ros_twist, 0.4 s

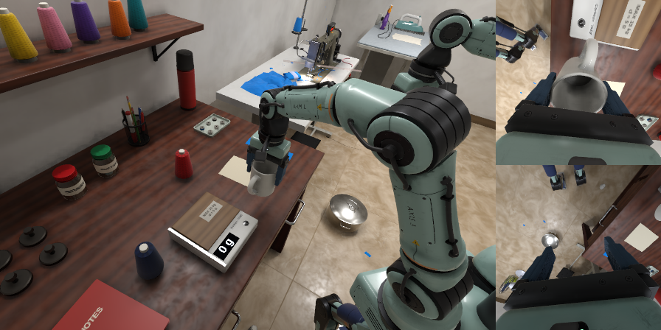R 295 40 327, 0 0 -100, 0 100 0, 94. L 316 378 159, 0 0 -100, 71 71 0, 81. Camera -158 594 662, 69 -24 -68, -24 -97 9

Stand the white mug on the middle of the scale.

right_twist: {linear: {x: 0.000, y: 0.000, z: 0.000}, angular: {x: 0.00, y: 0.00, z: 0.00}}
right_gripper: {position: 0.094}
left_twist: {linear: {x: -0.045, y: 0.159, z: -0.007}, angular: {x: 0.01, y: -0.01, z: 0.08}}
left_gripper: {position: 0.074}
